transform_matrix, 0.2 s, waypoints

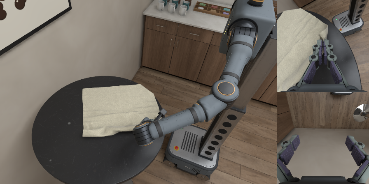R 402 -336 1418, 0 0 -100, 0 100 0, 106. L 319 566 1153, 2 -73 -68, -93 24 -28, 2. Camera 223 1088 1908, 22 -65 -73, -93 -38 5
right matrix: -1.000 -0.001 -0.001 0.402 -0.001 1.000 0.000 -0.336 0.001 0.000 -1.000 1.418; gripper: 0.106
left matrix: -0.371 -0.928 0.022 0.319 -0.642 0.239 -0.728 0.566 0.671 -0.285 -0.685 1.153; gripper: 0.002

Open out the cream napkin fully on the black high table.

right matrix: -1.000 -0.001 -0.001 0.402 -0.001 1.000 -0.001 -0.336 0.001 -0.001 -1.000 1.417
left matrix: -0.352 -0.936 0.020 0.277 -0.648 0.228 -0.727 0.587 0.676 -0.269 -0.686 1.121; gripper: 0.005
